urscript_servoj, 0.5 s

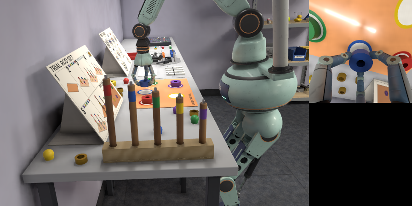R joints 10 33 111 3 29 -93, 441 -83 51, -1 1 -100, 17 98 0, 47, tips 0 -31 146, 28 15 146, -27 16 146. Torso joints 285. Base. Camera 387 1221 433, 1 -94 -35, -100 1 -4
servoj([0.1785, 0.5838, 1.9299, 0.0542, 0.5094, -1.6200])
rq_move(171)
set_thumb([0.000, -0.031, 0.146])
set_index([0.028, 0.015, 0.146])
set_middle([-0.027, 0.016, 0.146])
set_torso([0.285])
set_base([0.000, 0.000, 0.0000])

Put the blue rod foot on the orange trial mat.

servoj([0.1809, 0.6037, 1.9298, 0.0459, 0.4860, -1.6145])
rq_move(198)
set_thumb([0.000, -0.012, 0.139])
set_index([0.001, 0.002, 0.134])
set_middle([-0.001, 0.003, 0.134])
set_base([0.000, 0.000, -0.0001])
